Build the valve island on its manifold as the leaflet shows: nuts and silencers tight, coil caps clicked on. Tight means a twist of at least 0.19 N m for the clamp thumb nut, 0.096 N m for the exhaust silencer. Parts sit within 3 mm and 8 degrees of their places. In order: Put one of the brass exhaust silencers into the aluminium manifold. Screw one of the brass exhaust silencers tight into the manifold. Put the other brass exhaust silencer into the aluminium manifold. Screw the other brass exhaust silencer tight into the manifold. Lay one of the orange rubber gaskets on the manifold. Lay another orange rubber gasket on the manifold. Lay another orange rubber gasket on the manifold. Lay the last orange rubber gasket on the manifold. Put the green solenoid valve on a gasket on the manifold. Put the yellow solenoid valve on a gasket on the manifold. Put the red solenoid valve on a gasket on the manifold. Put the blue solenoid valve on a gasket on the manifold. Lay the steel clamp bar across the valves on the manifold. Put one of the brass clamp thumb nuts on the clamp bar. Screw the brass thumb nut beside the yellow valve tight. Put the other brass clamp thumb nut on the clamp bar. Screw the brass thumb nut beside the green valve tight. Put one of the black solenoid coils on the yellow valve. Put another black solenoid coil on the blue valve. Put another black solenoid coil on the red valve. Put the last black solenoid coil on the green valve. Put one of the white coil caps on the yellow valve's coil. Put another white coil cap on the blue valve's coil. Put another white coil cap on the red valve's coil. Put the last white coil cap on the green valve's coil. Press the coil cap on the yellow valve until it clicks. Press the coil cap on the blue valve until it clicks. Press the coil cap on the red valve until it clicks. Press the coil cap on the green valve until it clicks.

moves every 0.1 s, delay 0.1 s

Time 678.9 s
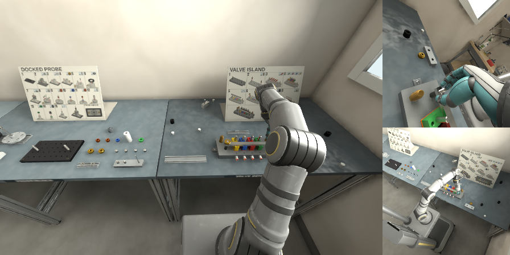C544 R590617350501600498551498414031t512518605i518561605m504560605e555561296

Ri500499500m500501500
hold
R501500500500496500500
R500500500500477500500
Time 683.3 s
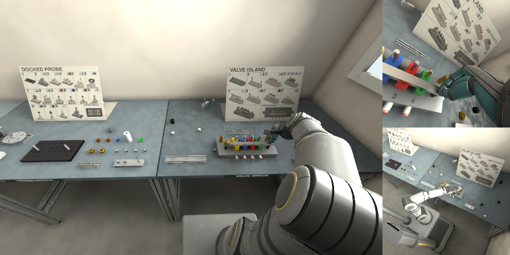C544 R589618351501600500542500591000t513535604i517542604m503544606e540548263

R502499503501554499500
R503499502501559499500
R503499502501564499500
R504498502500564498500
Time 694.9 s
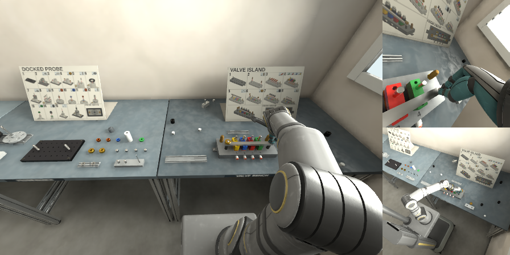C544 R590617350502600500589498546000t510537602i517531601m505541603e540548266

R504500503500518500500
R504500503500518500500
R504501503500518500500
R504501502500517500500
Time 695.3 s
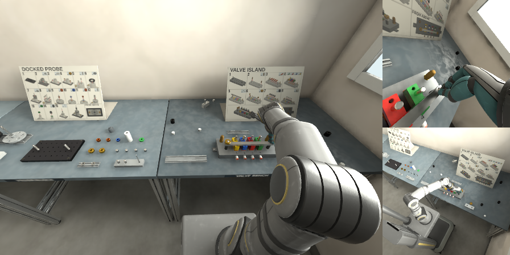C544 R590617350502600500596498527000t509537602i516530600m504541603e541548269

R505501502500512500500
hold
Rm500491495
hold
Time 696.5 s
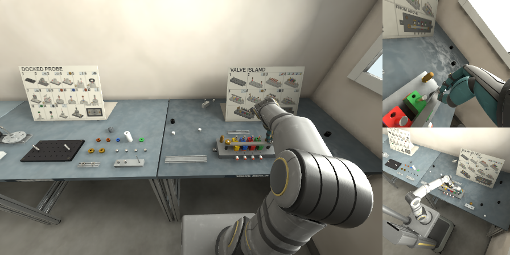C544 R590616351503600500599497512014t511521604i517538599m503557605e543549272

Ri500529501
Ri499503501
Ri500493501
R500500500500496500500i500489501
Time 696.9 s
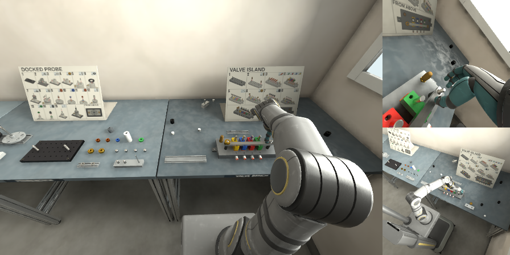C544 R591617350502600500599498512039t513516605i518572605m503563605e543549272

R500500500500479500500
R500500500500462500500
R500500500500448501500
R500500500500444501500
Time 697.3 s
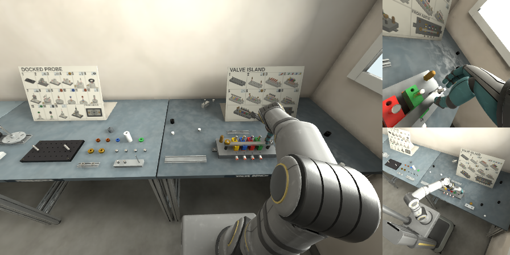C544 R591618350502600500593498537035t513516605i518563605m503563605e541548269

R501499500501445500500
R501499501501449499500
R502498502502462499500
R502499502501478499500
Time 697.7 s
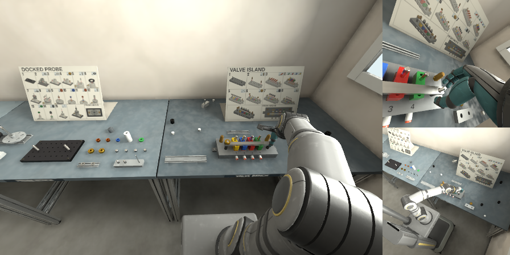C544 R590618351501600500554499584035t513516605i518563605m503563605e539548263

R501499501501491500500
Rt500501500m500499500
Rt500505500i500496500m500495500
hold
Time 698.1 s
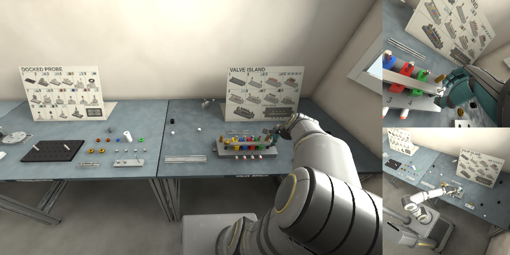C544 R590617351502600502543498590034t513516605i518563605m503562605e540548263

Rt500505500i500496500m500495500
Rt500505500i500496500m500495500
Rt500505500i500496500m500495500
Rt500505500i500496500m500495500
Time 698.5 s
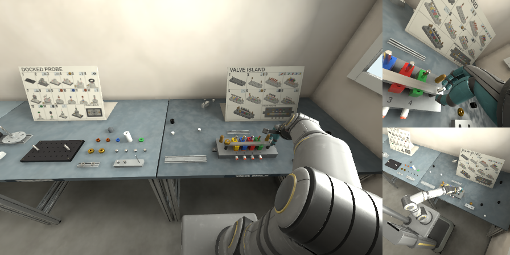C544 R590617351502600502543498590022t513522605i518558605m503556605e540548263

Rt500504500i500495500m500495500
Rt500505500i500495500m500495500
Rt500505500i500495500m500495500
Rt500505500i500495500m500495500
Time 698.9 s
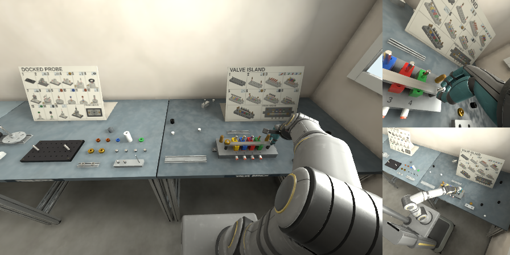C544 R590617351502600502543498590011t513527605i518552605m503550605e540548263

Rt500505500i500495500m500495500
Rt499505500i500495500m500495500
Rt500501500i500495500m500495500
Rt501511496i499494497m500497498
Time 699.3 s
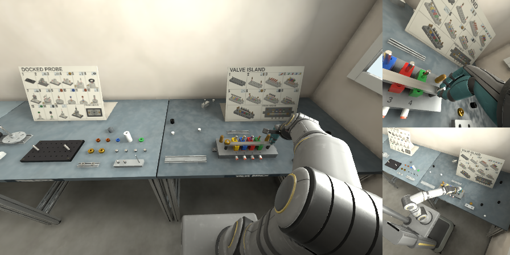C544 R590617351502600502543498590002t513531605i518548606m503544606e540548263

Rt503525488i499485492m501494495
Rt505533481i498480488m501492494
R501500501500507500500t503524488i499485493m501496498
R502499502500516500500t504524488m500497499
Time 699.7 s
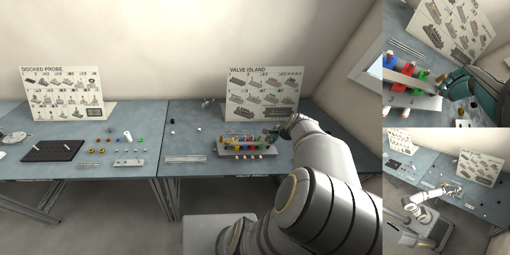C544 R590618351501600501543498590000t512535604i519543603m504539602e540548263

R503499503500525500500t505525486i498492496m500496498
R502499504500529500500t505528483i497493496m500494496
R503499504500529499500t506531480i497491495m500493496
R505498503501527499500t507531479i499488492
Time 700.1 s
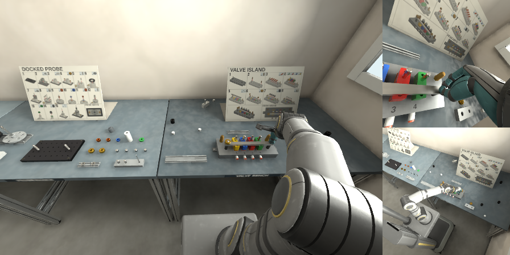C544 R590618350501600500565499576000t510537603i517537601m504540603e539548263

R506498503501524499500t508532479i499487492m500492495
R505498503501522500500m499491495
R505498503501520500500
R505499502501519500500
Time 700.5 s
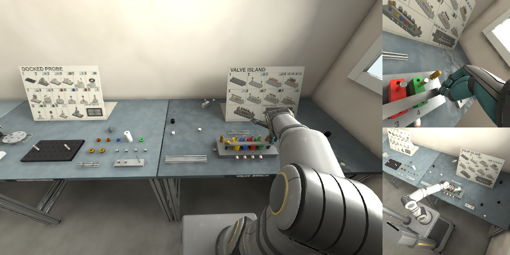C544 R590618350502600500583498555000t510537603i517535601m504541603e539548265

R506499502501519500500
R506499501501519500500m501490495
R506499501501519500500
R506499501500518500500
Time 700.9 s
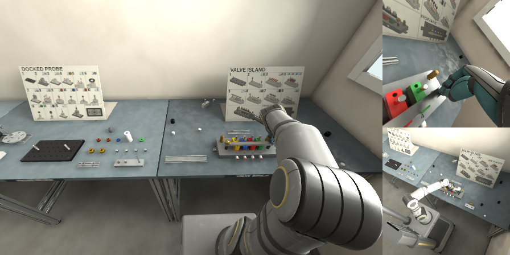C544 R590618350502600500593498537000t509537603i517534600m503541604e541548267

R506499501500514500500t509533479
R506499501500509500500
hold
hold
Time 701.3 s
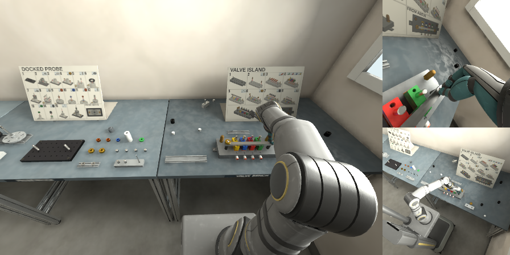C544 R590618350502600499597498522000t509538603i516531598m503540604e542548270

hold
Rt508531481i500494496
Rt506516492i500505502m501499498
Rt504492501i501521506m500514501
Rt504479502i501530507m499521502
Rt504479502m500517501
